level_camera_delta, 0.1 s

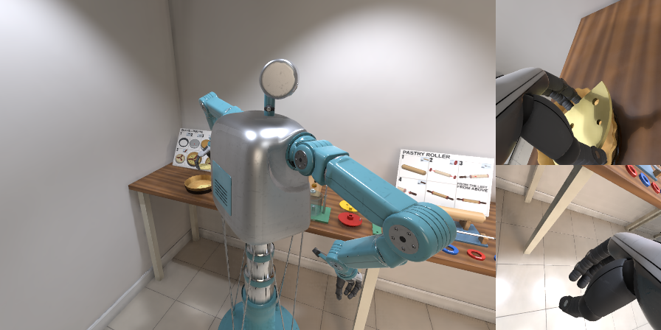R 320 726 598, -16 98 -8, 88 18 45, 24, tips 15 27 125, 21 67 126, 4 67 125. L -285 608 1472, 4 100 3, 92 -5 38, 70, tips 15 -5 124, 21 -89 125, 4 -90 125. Base. Camera 1585, 0 38 92, 100 1 0

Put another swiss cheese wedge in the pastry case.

R500500500500500500501t500500500m500500500 L488523466497482503485t501490500i500506500m500504500 B500500500
